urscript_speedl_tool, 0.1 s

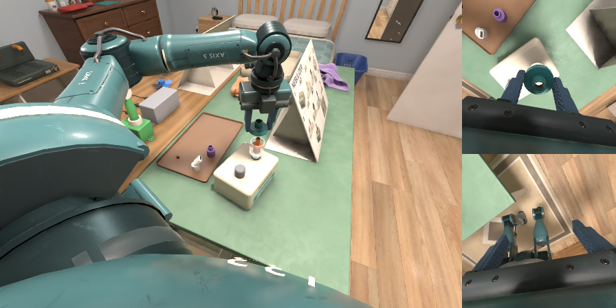R 319 218 -8, 0 100 0, 72 0 -69, 110. L 73 337 439, -2 99 10, 99 1 13, 48. Base. Head 44 45. Camera 535, 0 71 70, 100 0 0

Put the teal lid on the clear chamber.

speedl(in_tool([0.000, 0.000, 0.000, 0.00, 0.00, 0.00]), a=5) # right
rq_move(0) # right
speedl(in_tool([0.000, 0.000, 0.008, 0.00, 0.00, 0.00]), a=5) # left
rq_move(167) # left
set_base([0.000, 0.000, 0.00])
set_head([0.00, 0.00])
